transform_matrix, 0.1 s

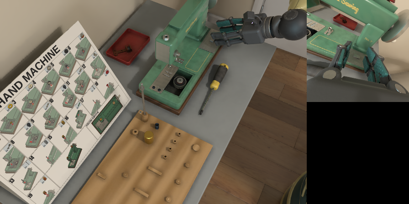R 751 -211 107, 85 -17 -50, -13 -99 11, 44. Base. Camera 727 605 840, 17 -54 -82, -96 -29 -1
matrix: 0.511 -0.131 0.849 0.751 0.024 -0.986 -0.166 -0.211 0.859 0.105 -0.501 0.107; gripper: 0.044
base: 0.000 0.000 0.000

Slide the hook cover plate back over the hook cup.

matrix: 0.409 -0.221 0.885 0.756 -0.083 -0.975 -0.206 -0.219 0.909 0.011 -0.417 0.100
